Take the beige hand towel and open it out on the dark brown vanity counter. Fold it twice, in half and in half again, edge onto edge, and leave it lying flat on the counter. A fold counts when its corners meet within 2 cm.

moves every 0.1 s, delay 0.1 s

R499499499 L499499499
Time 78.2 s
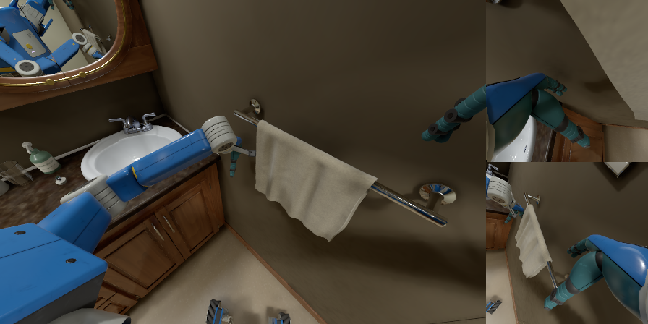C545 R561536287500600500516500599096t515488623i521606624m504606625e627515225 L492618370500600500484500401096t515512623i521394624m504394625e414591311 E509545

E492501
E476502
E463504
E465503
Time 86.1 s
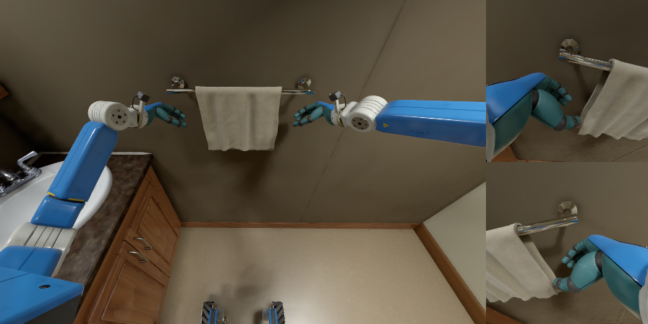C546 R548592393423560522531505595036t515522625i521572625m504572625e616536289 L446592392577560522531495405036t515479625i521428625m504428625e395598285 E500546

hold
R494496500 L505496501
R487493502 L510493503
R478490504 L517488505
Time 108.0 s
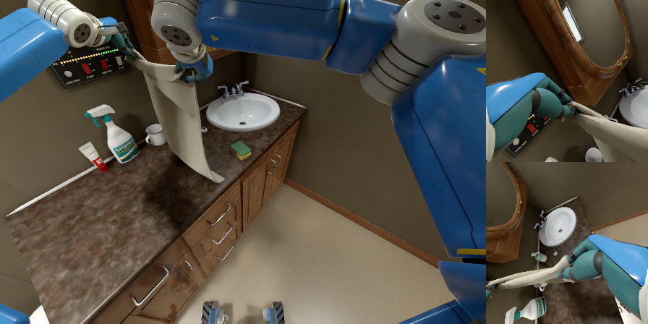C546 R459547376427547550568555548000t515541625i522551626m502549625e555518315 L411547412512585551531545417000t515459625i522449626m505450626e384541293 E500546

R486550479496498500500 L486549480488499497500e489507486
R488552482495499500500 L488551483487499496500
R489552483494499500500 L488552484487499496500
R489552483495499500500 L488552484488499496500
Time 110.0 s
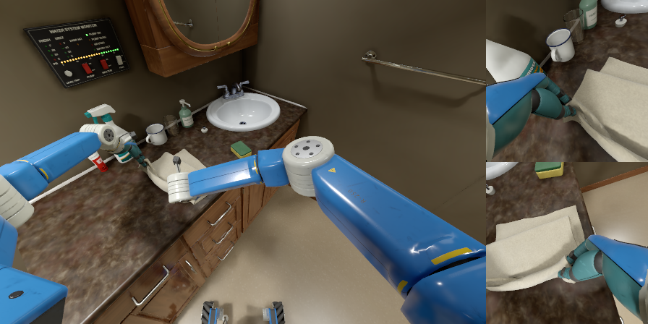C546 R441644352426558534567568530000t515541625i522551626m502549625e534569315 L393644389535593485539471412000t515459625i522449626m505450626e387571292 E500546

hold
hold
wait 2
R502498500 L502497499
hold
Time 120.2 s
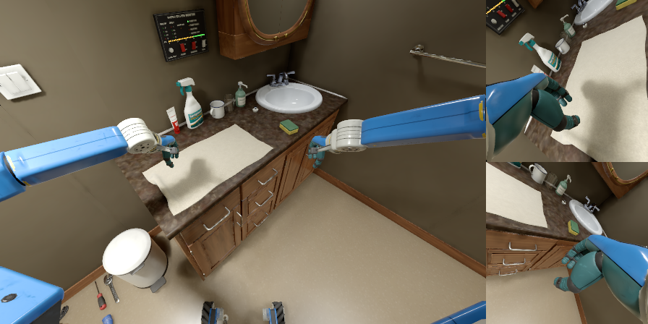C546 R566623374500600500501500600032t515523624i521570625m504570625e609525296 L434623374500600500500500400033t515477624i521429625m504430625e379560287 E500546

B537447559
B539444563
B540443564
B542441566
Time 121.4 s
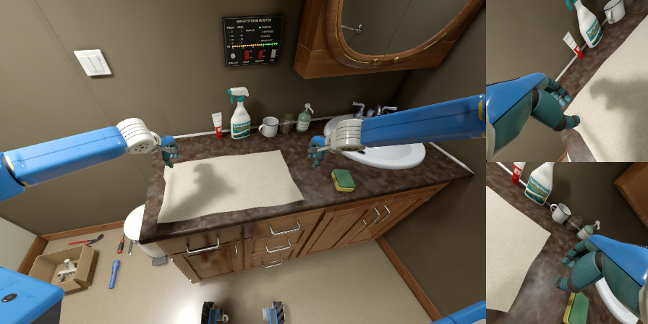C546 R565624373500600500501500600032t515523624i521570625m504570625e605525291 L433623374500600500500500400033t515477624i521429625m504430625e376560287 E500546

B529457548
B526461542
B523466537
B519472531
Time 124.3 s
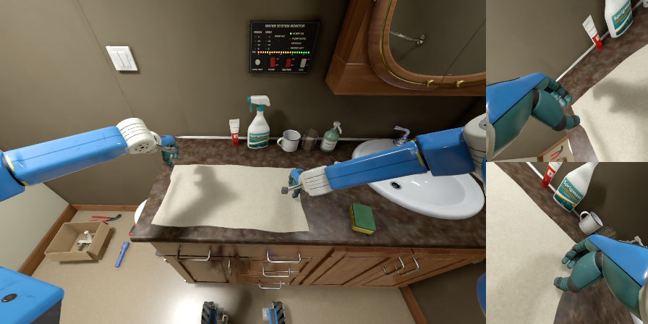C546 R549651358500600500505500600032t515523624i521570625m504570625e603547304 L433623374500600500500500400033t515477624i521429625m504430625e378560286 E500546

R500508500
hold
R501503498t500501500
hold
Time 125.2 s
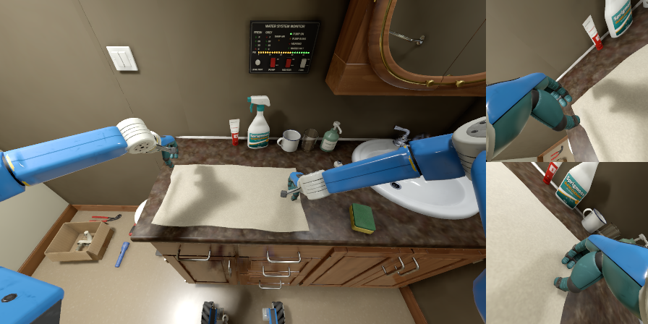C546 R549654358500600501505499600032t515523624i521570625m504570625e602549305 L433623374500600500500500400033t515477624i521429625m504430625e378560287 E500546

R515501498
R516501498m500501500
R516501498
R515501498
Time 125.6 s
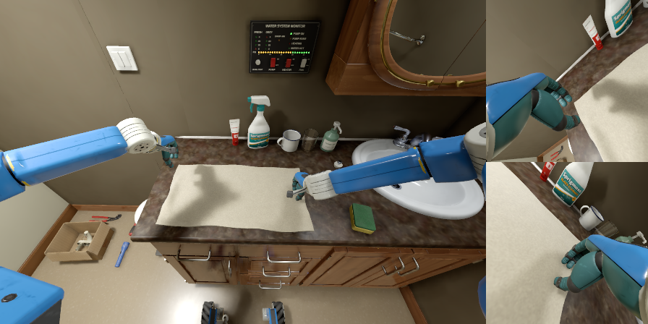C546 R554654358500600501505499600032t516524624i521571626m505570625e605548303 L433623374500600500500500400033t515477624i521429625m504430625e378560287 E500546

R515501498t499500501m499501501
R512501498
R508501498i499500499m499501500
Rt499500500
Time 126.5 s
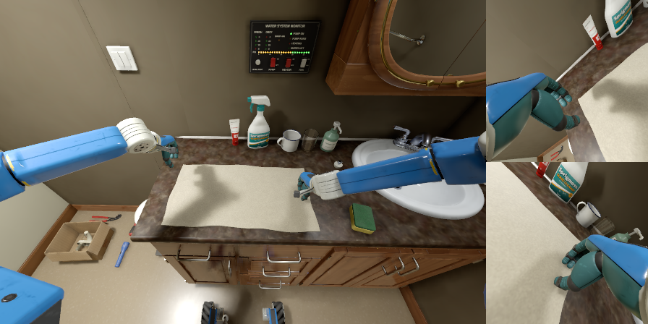C546 R559653357500600500505500600032t515524625i520571625m504571625e608547300 L433623374500600500500500400033t515477624i521429625m504430625e378560287 E500546

R503476501t500499499i501500500m500499500
R505472508
R508471517t501500500
R513473527499500500500
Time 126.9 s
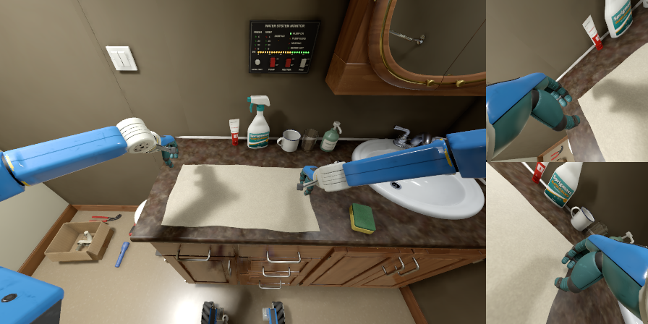C546 R561643361500600501505499600032t514523624i521570625m504570625e609539298 L433623374500600500500500400033t515477624i521429625m504430625e378560287 E500546

R517474533
R517476536
R517478534500501500500e487484508
R513482526
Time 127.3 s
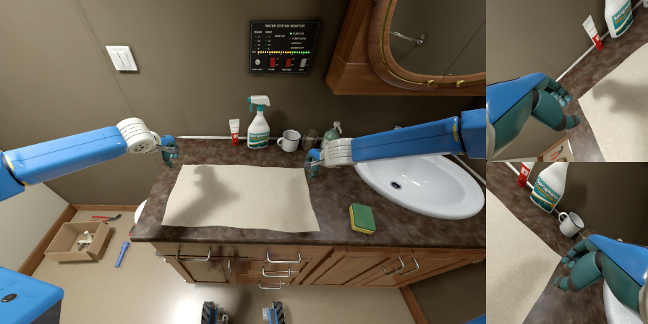C546 R566635372500600499505501600032t515523625i521571625m504570625e608534298 L433623374500600500500500400033t515477624i521429625m504430625e378560286 E500546

R509486518
R504493508
hold
hold
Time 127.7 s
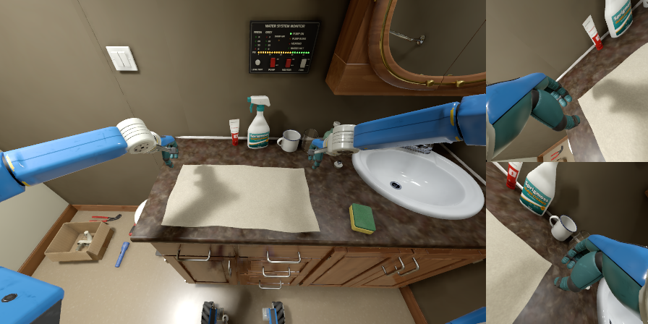C546 R569631379500600499506501600032t515523625i521571625m504570625e604530300 L433623374500600500500500400033t515477624i521429625m504430625e378560286 E500546

hold
R499502501 L501503504
R498506504 L501509510
R495512509 L502519519500501500500
R493517514 L503527527500502500500
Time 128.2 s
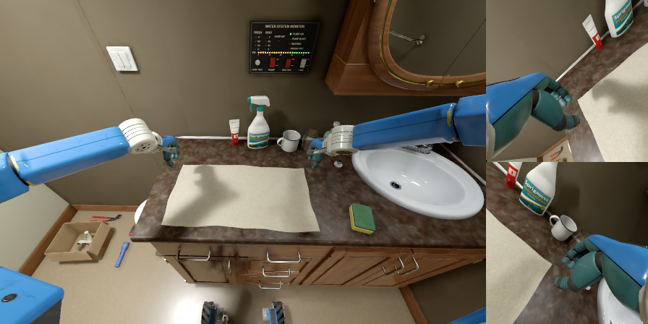C546 R569633380500600499506501600032t515523625i521571625m504570625e604531301 L433625376500600500500500400033t515477624i521429625m504430625e379562288 E500546

R492520516 L504532533500502500500
R492521517 L504534535500502500500
R492521515501499500500 L503533532501502500500
R493521513 L503531527
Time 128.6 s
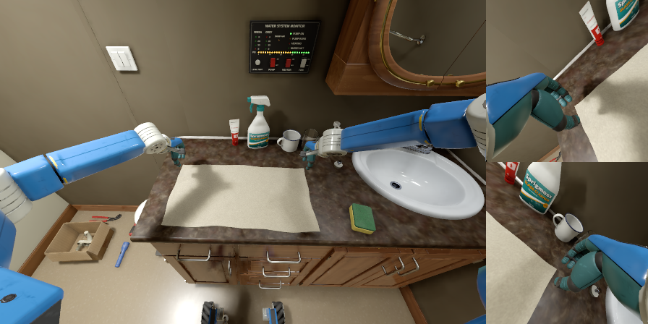C546 R566640386500600499506501600032t515523625i521571625m504570625e598538307 L435637388500600499497499400033t515477624i521429625m504430625e388569295 E500546

R496520508 L502526519501501500500
R497519505 L502523511
R499518501 L500520504
R500517499 L500518500
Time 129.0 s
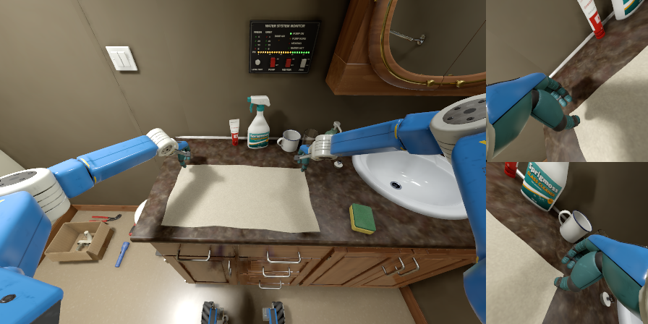C546 R564649390500600500505500600032t515523625i521571625m504570625e593545310 L436649396501600499495499400033t515477624i521429625m504430625e397576300 E500546

R500513499 L500512499
R500508499 L500508498
L500503499
hold
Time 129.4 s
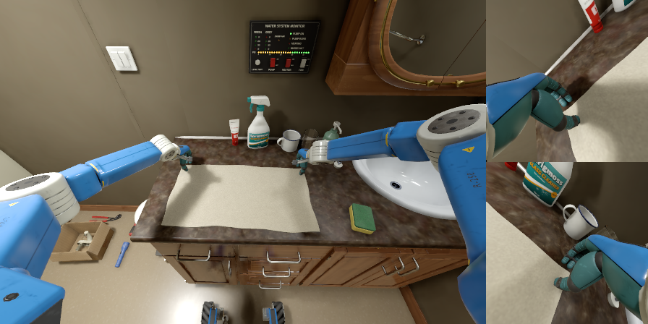C546 R564654391500600500505500600032t515523625i521571625m504570625e592550312 L436654397500600500495500400032t515477624i521429625m504430625e399580301 E500546

hold
Rt501499500 Lt500500501
hold
R500503499t501505500i500496500m500495500 L500502498t500497500i500504500m500504500
R500503498t500505500 L500503497t500495500
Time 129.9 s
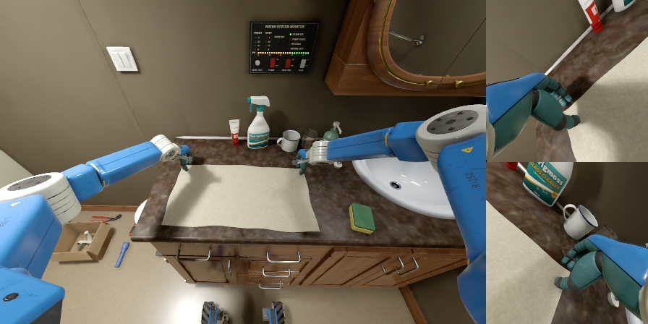C546 R564654391500600500505500600031t515524624i521570625m504569625e592550312 L436654397500600500495500400031t515476624i521430625m504430625e399580302 E500546

R500503496m500495500 L500503496t500495500m500504500
R500503496t500505500i500496500m500495500 L500502496i500504500m500504500
R500503496t501505500i500496500m500495500 L500503496t500496500m500504500
R500503496m500495500 L500503496t500496500i500504500m500504500
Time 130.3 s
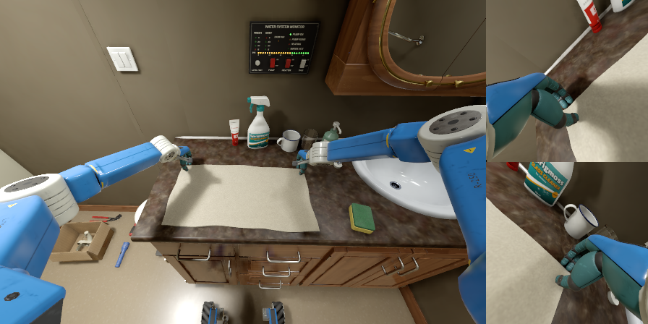C546 R564654390500600500505500600021t514529624i521566625m504564625e593550312 L436654396500600500495500400022t515471624i521434625m504435625e398580301 E500546

R501503496t501504500i500496500m500495500 L500502496i500504500m500504500
R501503496t501504500i500496500m500495500 L499503496t500497500i500504500m500504500
R500503496t501504500i500496500m500495500 L499503496t501497500i500504500m500504500
R500503496t500504500i500496500m500494500 L499503495i500504500m500504500
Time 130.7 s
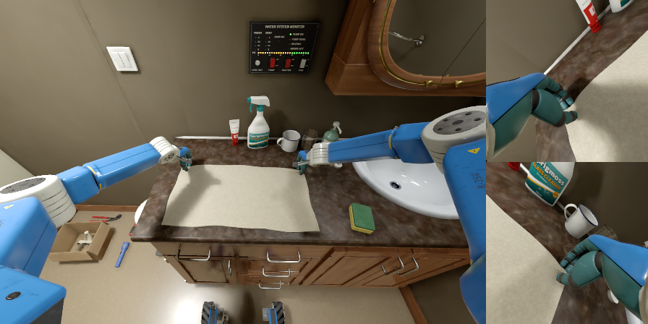C546 R564654389500600500505500600009t515534624i521560625m504557626e594550311 L436654395500600500495500400011t515466624i521439625m504440625e397580300 E500546

R500503496t500504500i500496500m500494500 L500503495t500498500i500504500m500505500
R500503496t501504500i500495500m500494499 L500503495t500498501i500504500m500505500
R500503496t501504500i500495500m500493499 Li500505500m500505500
Rt500500501i500494500m501492499 L499503496t500498501i500506500m500505500
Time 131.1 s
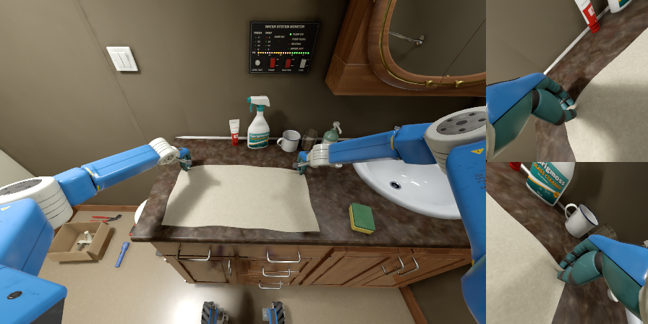C546 R564654387500600500505500600003t515538624i522557626m503554627e595550310 L436654393501600500495500400005t515463624i521441626m504445626e396580299 E500546

Rt500498500i500493499 Lt500496500i500507499m500506499
R500503498i499492499m501495498 Lt501495500i500508499m500506499
Ri499492498 Li500508499m500507499
Rt499502500i499495499m500496498 Lt501496499i499504499m500503499
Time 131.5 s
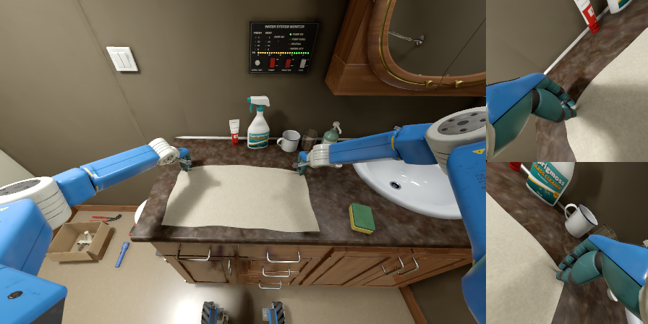C546 R564654387500600501505499600002t516535625i522553626m504550627e595550310 L436654393501600500495501400001t514462625i522445627m504447627e396580299 E500546

Rt500514496i499491496m500492496 Lt502483494i498512495m500508496
Rt502526490i498484492m501488494 Lt503470488i497519492m501512494
Rt503534484i497477488m502485492 Lt505462482i497524488m501515492
hold
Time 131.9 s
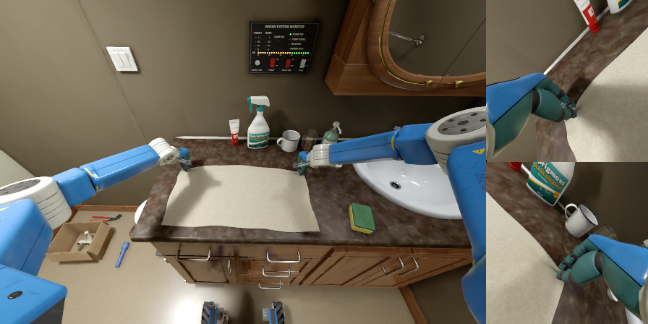C546 R564654387500600500505500600000t516537624i521553626m503549627e595550310 L436654393501600500495500400000t515463625i522449626m504449626e396580299 E500546

hold
Rm502487492
hold
R500501498 L499502498
R500497496 L499498497
R499490493 L499491494
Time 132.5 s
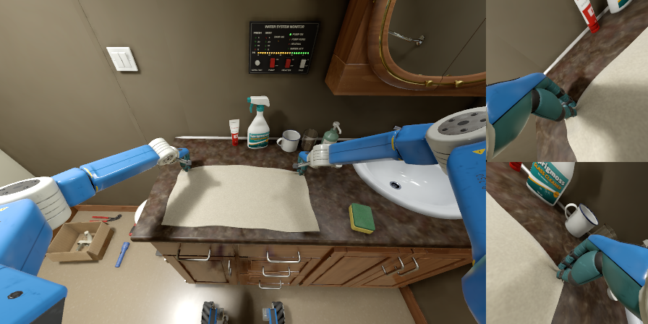C546 R564654387500600500505500600000t517537624i522553626m504548627e596550310 L436654393501600500495500400000t515461625i522448626m507448627e395579299 E500546

R499480490 L499481490
R499471484501499500500 L499472484501501500500
R500467478502498500500 L498468478502502500500
R499467472503497500500 L498467473503504500500
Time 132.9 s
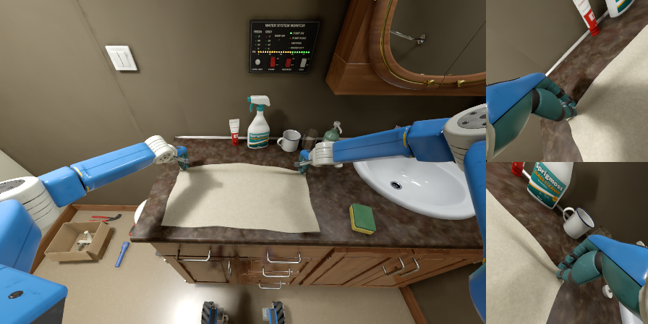C546 R564647382500600501504499600000t517537624i522553626m504548627e601542304 L435647388500600501495501400000t515461625i522448626m507448627e389575294 E500546

R498468467503496500500 L498468469504505500500
R498471464504495500500 L497471466504506500500
R498474462505494500500 L497474464505507500500
R498481460506493501500 L497480461506508499500e476480471
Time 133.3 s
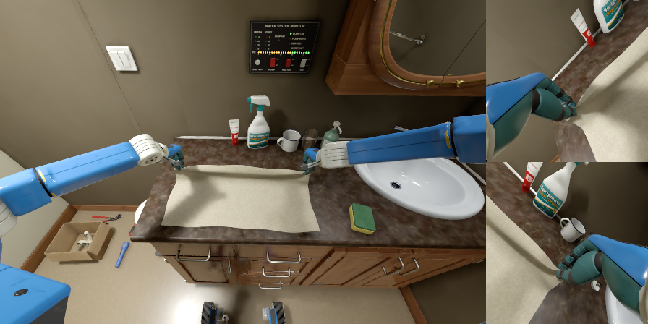C546 R563635370500600506498494600000t517537624i522553626m504548626e612536294 L434635377500600506488506401000t515461625i522448626m507448627e378568284 E500546

R498489457507491501500 L497488458507509499500e477483467
R496497460506491501500 L497496461506509498500
R497502468505493501500e522524472 L497501470505507498500
R497504478504495501500e523538470 L498503479504505499500
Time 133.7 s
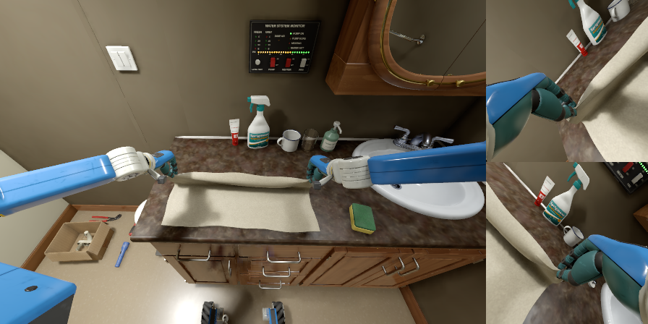C546 R562631357498599514488486598000t517537624i522553626m504548626e619536286 L433631364503599514478514404000t516461625i522447626m507448627e371563274 E500546

R500505482503496501500e523545466 L499505483503504499500
R500504483503496501500 L499504483503504499500
R500505481503496501500e515548462 L499505481502504499500
R499506481503497501500e511555459 L498506481502503499500
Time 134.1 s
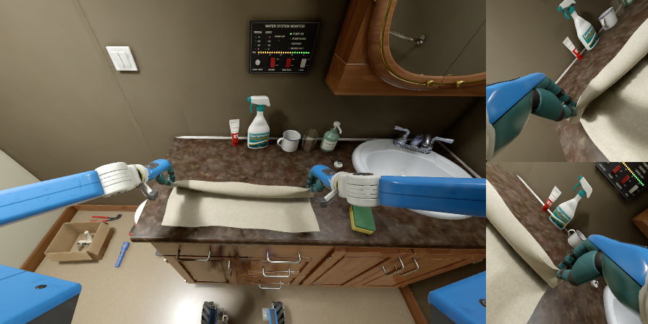C546 R561633349496598518482481597000t518538624i522553626m504548626e627551273 L432633356505598519472520406000t516461625i522447626m507448627e368563267 E500546

R500509481503497501500e507558456 L499508482502503499500
R501510482504497501500e502553456 L499510482503503499500
R500511481504497501500e496553455 L499511481503504499500
R499515476504497501500e489560445 L497515477503504499500
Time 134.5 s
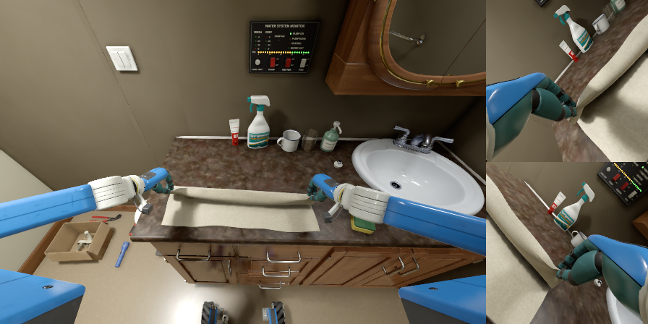C546 R560636342494597522478477595000t518538624i522553626m504548626e631571257 L432636350507597522468523408000t516461625i522447626m507449627e366563262 E500546

R499519471504496501500e480564436 L497519473504504499500
R501521471504497500500e475555438 L497521472503504499500
R501519476503498500500e475540450 L498520476503503499500
R500515484e481525468 L498515485
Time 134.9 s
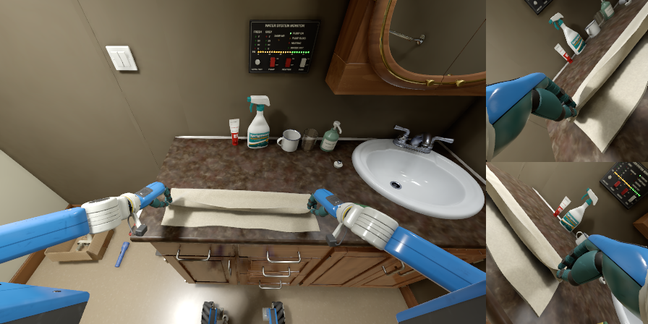C546 R560643333492596526474473592000t518538624i522553626m504548626e624593234 L431643340510596525464527411000t516461625i522447626m507449627e365567253 E500546

R499511491e488515482 L499511492
R500506496e494507492 L500505497
Re497503497 L500501498500501500500
L500499499
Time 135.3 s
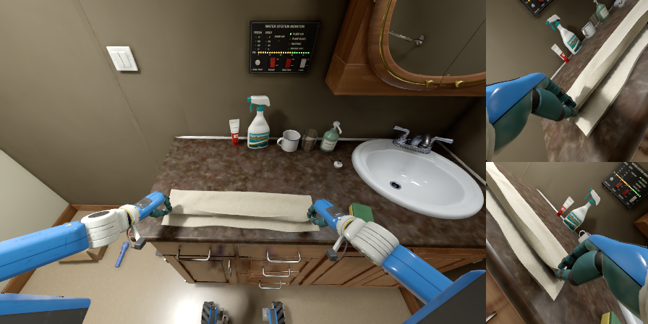C546 R560648328492596527473471592000t518538624i522553626m504548626e619601225 L431649336511596527463529412000t516461625i522447626m507449627e365571249 E500546

L500498499
hold
hold
hold
hold
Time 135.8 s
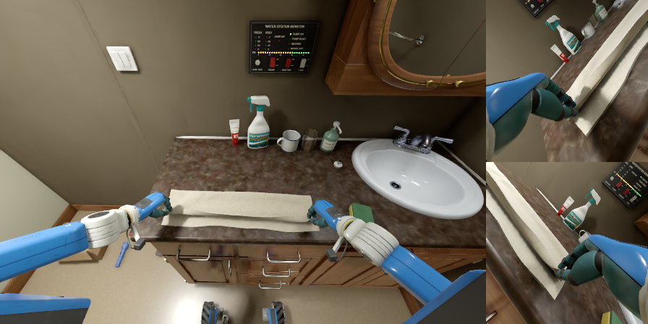C546 R560648328492596527473471592000t518538624i522553626m504548626e618601225 L431649336511596527462529412000t516461625i522447626m507449627e365571249 E500546

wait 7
Rt501530486i497478489m501489493 Lt503466484i496523489m498513493
Rt500516493i498491495m500500497 Lt501483492i498509495m498503496
Rt498496499i499508499m500514499 Lt500507498i499487500m497486499
Rt498486500i500516500m500518500 Lt499519499i499480499m497480499
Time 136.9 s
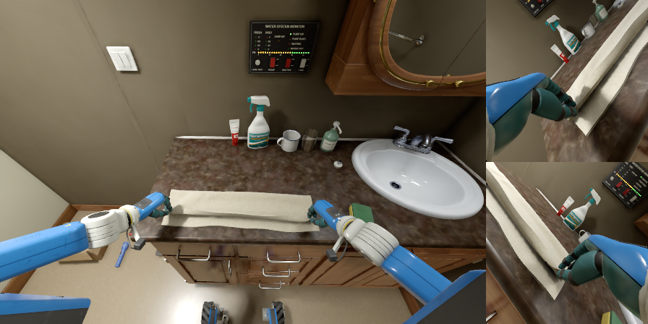C546 R560648328492596527473471592000t517539624i521555626m503550626e619601225 L431649336511596527462529412000t516461625i522446626m507447626e365571249 E500546

Rt498482501i500517499m501516499 Lt500523500i499479499m498483499
Rm501514500 Lt499518501m499486500
Rt500494501i500504500m501507500 Lt500507500i499495500m499494500
Rt500499500 Lt500501500
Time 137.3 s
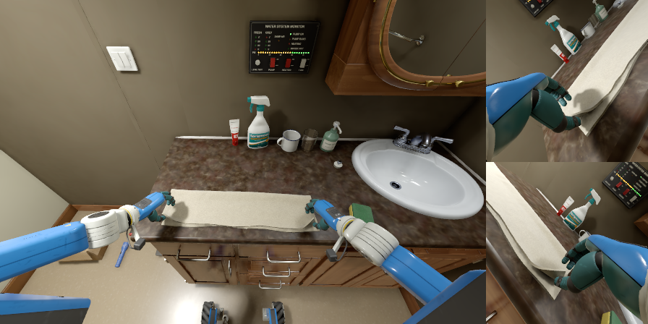C546 R560648328492596527473471592033t515523624i521571625m504569625e619601225 L431649336511596527462529412041t515482624i521425625m504427625e365571249 E500546

Rt500501500 Lt500499500i500501500
Ri500499500 Lt500499500
Lt500499500
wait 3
R500497499 L500497499
R500494498 L500494498
R501488496 L501488496
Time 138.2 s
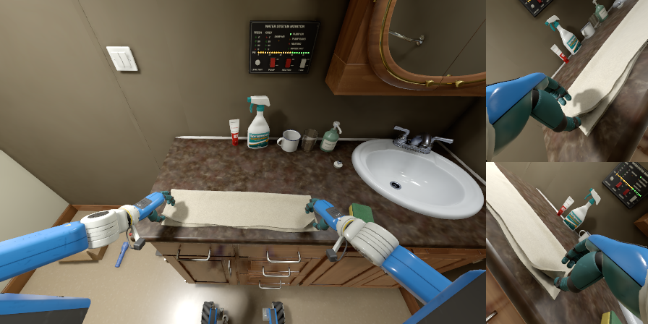C546 R560648328492596527473471592033t515523624i521570626m504571625e619601225 L431648336511596527462529412040t515481624i521425625m504426625e365570249 E500546

R503482494 L501482496499501500500
R507476495 L502478499498504501500
R513475498 L502477507497509502500
R519476502 L502478513496513503500
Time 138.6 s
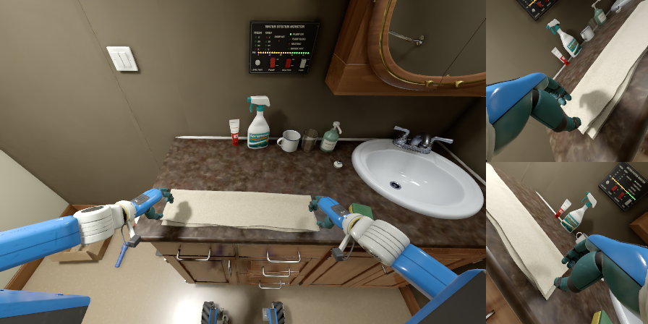C546 R561641327492596528473471592033t515523624i521570626m504571625e621597225 L431642336511596525459527413040t515481624i521425625m504426625e364564250 E500546

R521480504 L501481517496514503500
R521483505e508483501 L501484517496513503500e506469529
R519485504e511477501 L502486516496512502500e508472528
R516487503e511476503 L502488513496510502500e509474526
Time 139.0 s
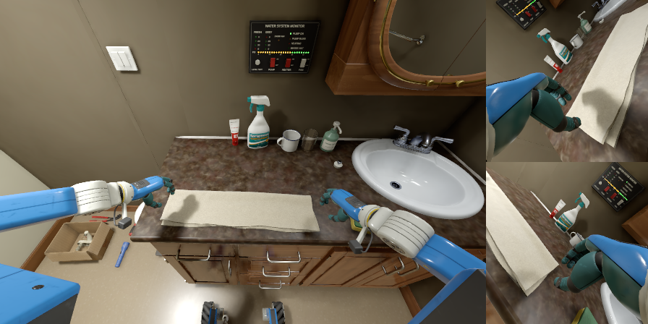C546 R569633328492596527473471592033t515523624i521570626m504571625e627587225 L432635342511598517443520421040t515481624i521425625m504426625e365551260 E500546

R515488503e509477503 L502489511497509502500e510475524
R513490503 L502491509498508502500e511478523
R513489503 L502491510498508502500
R518488503499501499500 L504491511497511503500
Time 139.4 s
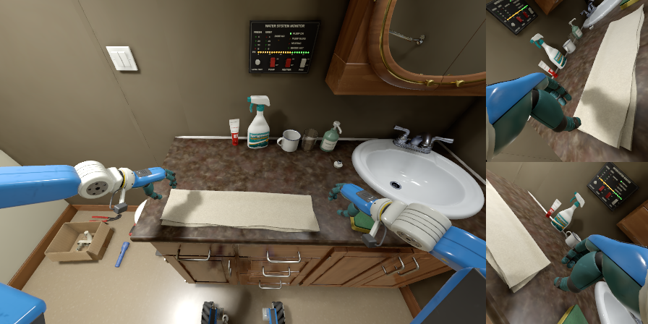C546 R575629330492596527473471592033t515523624i521570626m504571625e630579225 L432632347510599512433516427040t515481624i521425625m504426625e369541270 E500546

R526484504498502499500 L508490513496515504500
R532480506497503499500 L512489514496519504500
R534478507497504499500 L514489515497520505500
R534479508497504499500 L515490514497520505500e512506524
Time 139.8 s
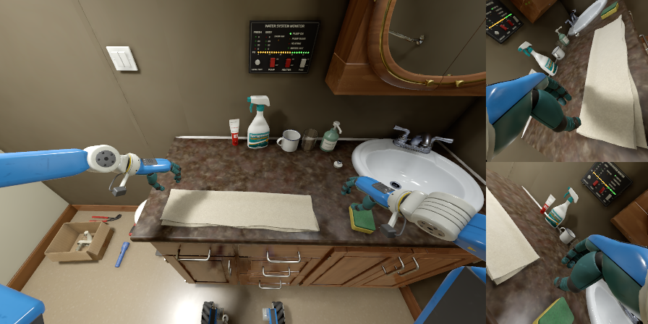C546 R585623332493597525475474593033t515523624i521570626m504571625e634566226 L435628352507600506419509442040t515481624i521425625m504426625e371543276 E500546

R534480507497504499500 L514491513497519505500
R529483505497504499500 L512492510497516504500
R521487503 L509494507498511503500
R512491502 L505495504499507502500
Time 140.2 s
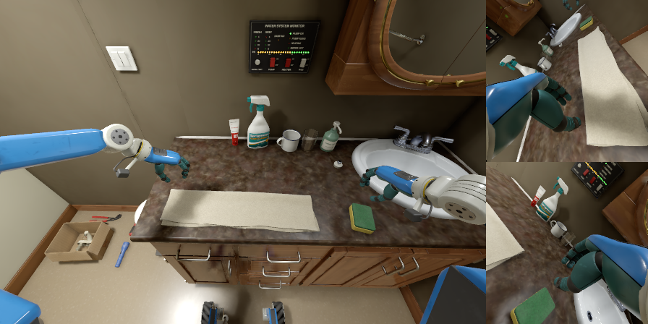C546 R598616335496598521480479596033t515523624i521570626m504571625e634548228 L441625357501600500406501465040t515481624i521425625m504426625e377546286 E500546

R505495500500501500500
hold
hold
hold
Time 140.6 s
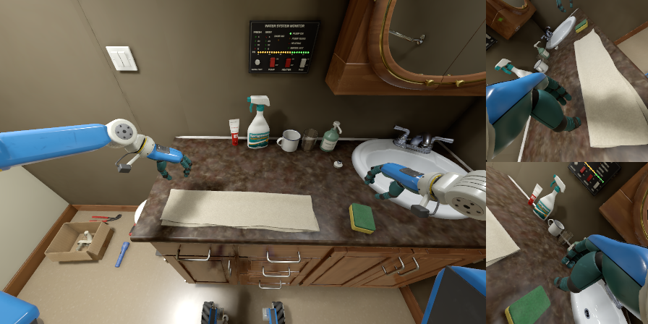C546 R600615335496598521481479596033t515523624i521570626m504571625e634547228 L441625357500600500405500467040t515481624i521425625m504426625e378546287 E500546

hold
hold
L499499499
hold
L499499499
L499499499
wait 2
L499503495500502500500
L498508489500504500500
L496515479500508500500
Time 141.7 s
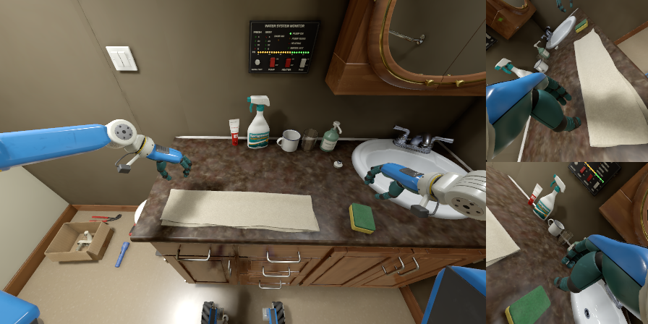C546 R600615335496598521481479596033t515523624i521570626m504571625e634547228 L441626357500600500405500468040t515481624i521425625m504426625e377546287 E500546

L494521472500511500500
L493526467500513500500
L492528466501514500500
L493527469501513500500e496511493
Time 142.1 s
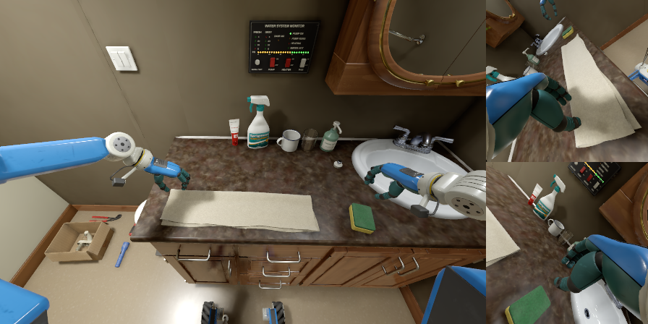C546 R600615335496598521481479596033t515523624i521570626m504571625e634547228 L439634347500600500402500481040t515481624i521425625m504426625e375550284 E500546

L494526472500512500500e498510496
R500498499 L496524481500508500500
L498522488500505500500
L499518495
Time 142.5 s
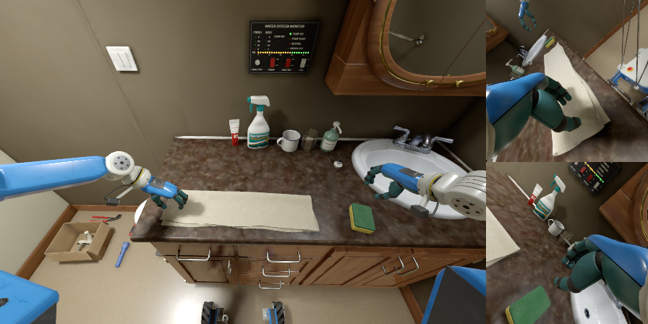C546 R600615335496598521481479596033t515523624i521570626m504571625e635547228 L437645337500600500400500497040t515481624i521425625m504426625e373554281 E500546

L499515498
L499512499
L500508499
L500503499
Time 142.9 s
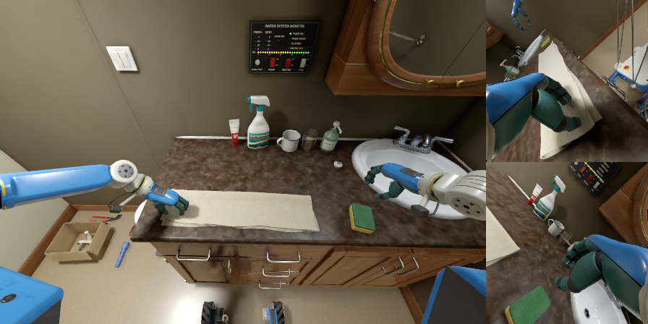C546 R600615335496598521481479596033t515523624i521570626m504571625e635547228 L436651336500600500400500498040t515481624i521425625m504426625e374559281 E500546

hold
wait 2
L500500499
hold
hold
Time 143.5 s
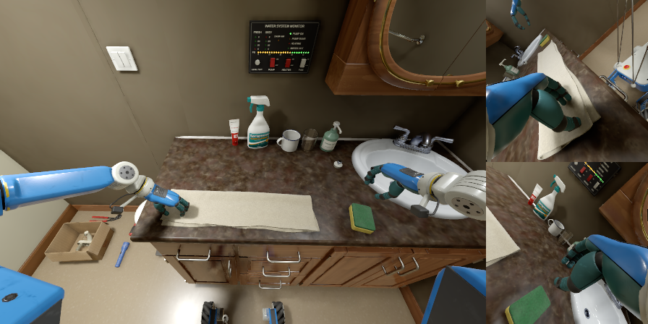C546 R600615335496598521481479596033t515523624i521570626m504571625e635547228 L436653336500600501400500498040t515481624i521426625m504426625e374559282 E500546

hold
Lm501500500
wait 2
L500499498
L500500495
L500500492
L500500491t500499500
